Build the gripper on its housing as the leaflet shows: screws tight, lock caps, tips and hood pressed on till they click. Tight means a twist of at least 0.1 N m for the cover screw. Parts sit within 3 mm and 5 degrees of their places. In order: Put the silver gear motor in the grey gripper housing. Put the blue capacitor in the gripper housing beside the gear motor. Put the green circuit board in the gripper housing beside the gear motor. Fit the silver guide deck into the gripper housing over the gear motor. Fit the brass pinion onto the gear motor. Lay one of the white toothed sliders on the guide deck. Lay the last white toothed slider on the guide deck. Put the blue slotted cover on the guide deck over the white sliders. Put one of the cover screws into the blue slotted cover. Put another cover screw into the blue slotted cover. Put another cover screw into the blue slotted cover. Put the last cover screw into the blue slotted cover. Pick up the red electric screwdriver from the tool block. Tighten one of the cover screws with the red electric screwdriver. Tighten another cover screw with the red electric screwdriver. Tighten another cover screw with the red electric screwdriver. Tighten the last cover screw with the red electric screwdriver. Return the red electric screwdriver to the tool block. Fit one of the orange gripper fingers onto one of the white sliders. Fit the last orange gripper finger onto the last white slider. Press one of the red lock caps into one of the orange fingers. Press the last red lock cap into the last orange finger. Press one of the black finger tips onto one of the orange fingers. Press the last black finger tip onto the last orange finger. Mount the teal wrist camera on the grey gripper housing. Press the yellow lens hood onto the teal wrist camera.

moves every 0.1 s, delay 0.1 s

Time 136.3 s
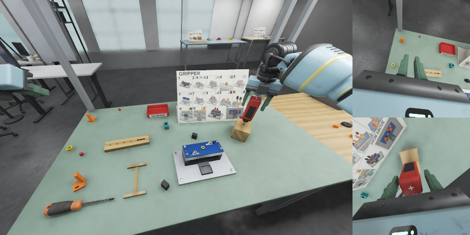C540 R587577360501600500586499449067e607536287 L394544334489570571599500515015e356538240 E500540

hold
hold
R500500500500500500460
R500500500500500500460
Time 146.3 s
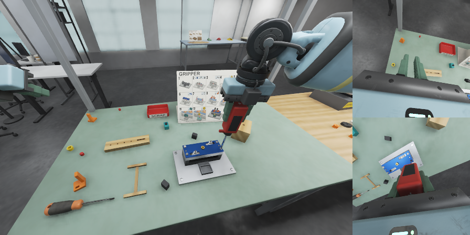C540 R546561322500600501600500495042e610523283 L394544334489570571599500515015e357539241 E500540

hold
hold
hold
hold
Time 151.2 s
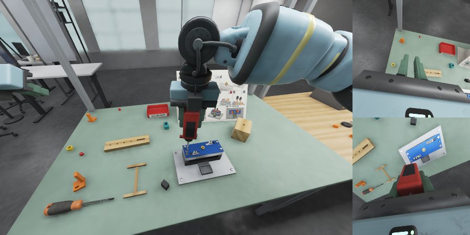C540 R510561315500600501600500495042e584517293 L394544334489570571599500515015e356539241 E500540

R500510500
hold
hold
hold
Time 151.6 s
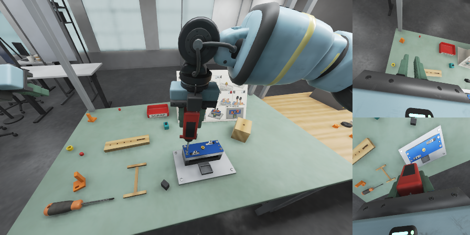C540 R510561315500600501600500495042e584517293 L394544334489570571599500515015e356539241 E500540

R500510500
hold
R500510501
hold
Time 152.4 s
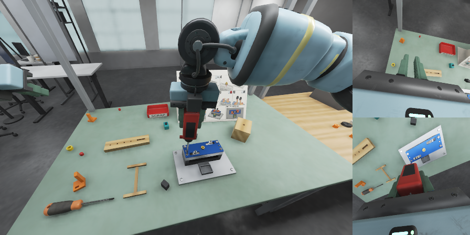C540 R510562315500600501600500495042e584517293 L394544334489570571599500515015e356539241 E500540

R500510500
R500510500
hold
hold
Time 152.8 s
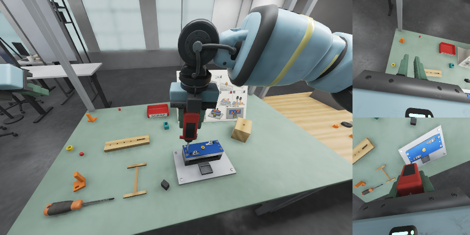C540 R510562315500600501600500495042e584517294 L394544334489570571599500515015e356539241 E500540

hold
hold
hold
hold
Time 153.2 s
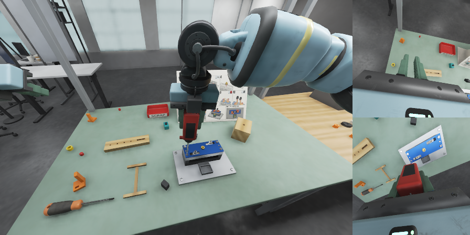C540 R510562315500600501600500495042e584517294 L394544334489570571599500515015e356539241 E500540

hold
hold
hold
hold
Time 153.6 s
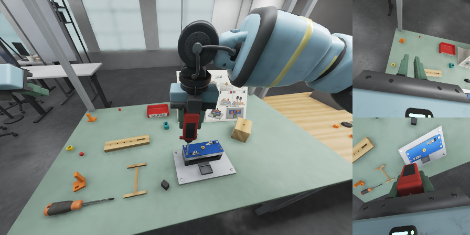C540 R510562315500600501600500496042e584517294 L394544334489570571599500515015e356539241 E500540

hold
R500503500
R500499501
R500497500499501501500
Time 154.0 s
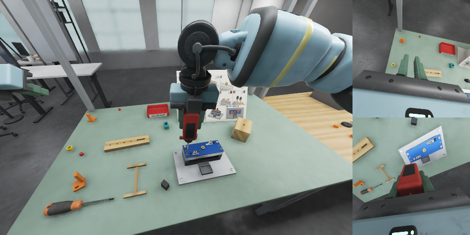C540 R510562315500600501600500497042e584517293 L394544334489570571599500515015e356539241 E500540

R500496500499500500500
R500490500
R499484500500500500500
R498482507
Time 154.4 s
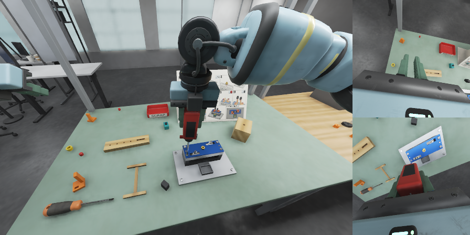C540 R510560315500600500600500497042e584517293 L394544334489570571599500515015e356539240 E500540

R497488515500501500500
R496498520
R496507520500501500500
R498507512500501500500
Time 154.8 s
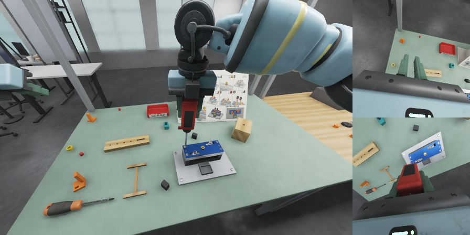C540 R509557321500600500600500496042e580515293 L394544334489570571599500515015e357539241 E500540

R500502504
hold
hold
R500500500
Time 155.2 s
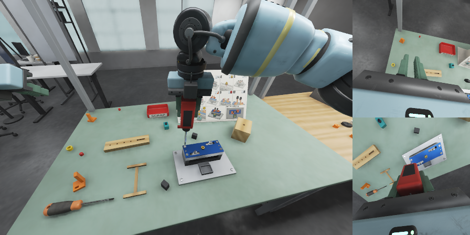C540 R509558324500600500600500495042e579517294 L394544334489570571599500515015e356539241 E500540

R500501500
R500504500
R500506500
R500507500
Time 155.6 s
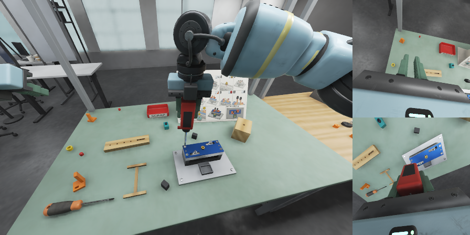C540 R509560324500600500600500495042e579517294 L394544334489570571599500515015e356539241 E500540

R500507500e503500499
R500507499
R500508500
hold
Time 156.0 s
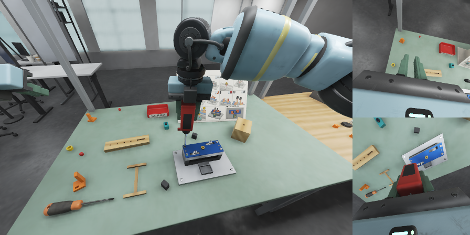C540 R509561324500600501600500495042e579517295 L394544334489570571599500515015e356539241 E500540

R500509501
hold
R500509500
hold
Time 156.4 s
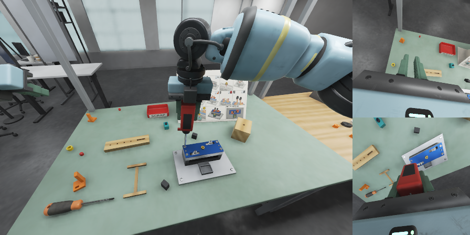C540 R509561324500600501600500495042e579518295 L394544334489570571599500515015e356539241 E500540

hold
hold
R500509500
hold
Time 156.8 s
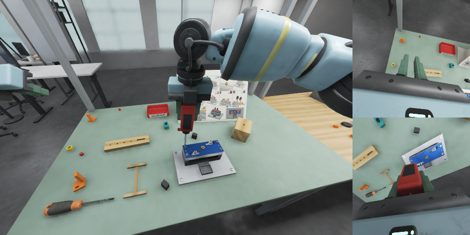C540 R509562324500600501600500495042e579518295 L394544334489570571599500515015e356539241 E500540

R500509500
hold
hold
R500509500
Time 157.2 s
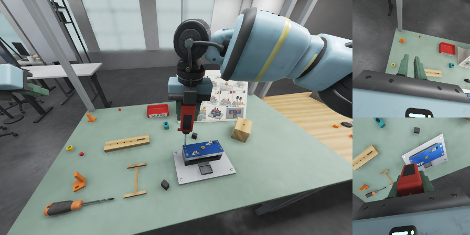C540 R509562324500600501600500495042e580518295 L394544334489570571599500515015e356539241 E500540

hold
hold
R501509501
hold
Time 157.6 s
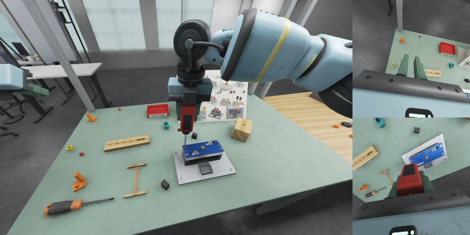C540 R509562324500600501600500495042e580518295 L394544334489570571599500515015e356539241 E500540

hold
R500508500
R500508500
hold
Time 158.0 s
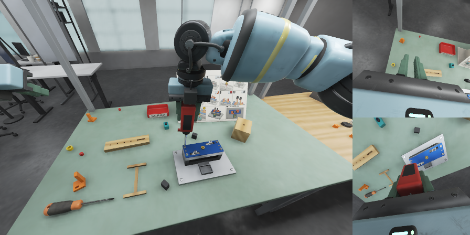C540 R509562324500600501600500496042e580518295 L394544334489570571599500515015e356539241 E500540

hold
hold
hold
hold
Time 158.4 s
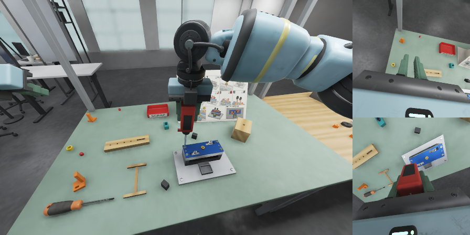C540 R509562324500600501600500497042e580518295 L394544334489570571599500515015e356539241 E500540

R500503500
R501499500
R501497500499501500500
R500496500499499500500
R500491500
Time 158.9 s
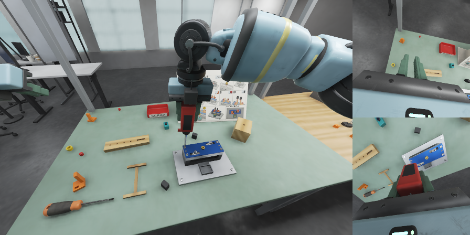C540 R509562323500600501600500497042e580518294 L394544334489570571599500515015e357539240 E500540

R501484500
R508480503500501500500
R517479508500503500500
R531487515500506500500
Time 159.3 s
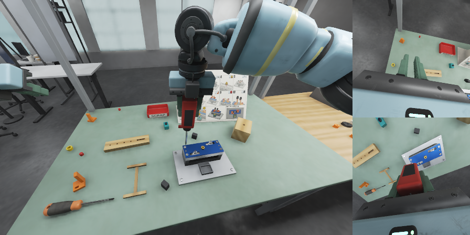C540 R510557324500600500600500497042e580516294 L394544334489570571599500515015e357539241 E500540

R542497520500508500500
R548502522500509500500e530503491
R549503522500509500500
R547502521500509500500
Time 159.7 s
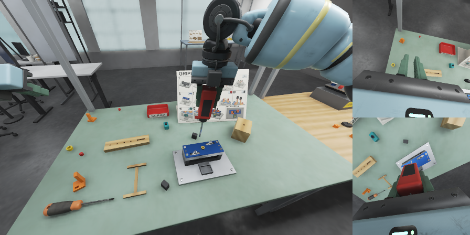C540 R527554332500600500599500486042e590516291 L394544334489570571599500515015e356539241 E500540

R547502522500509500500
R546501523500509500500
R546501522500509499500
R547501521500509499500
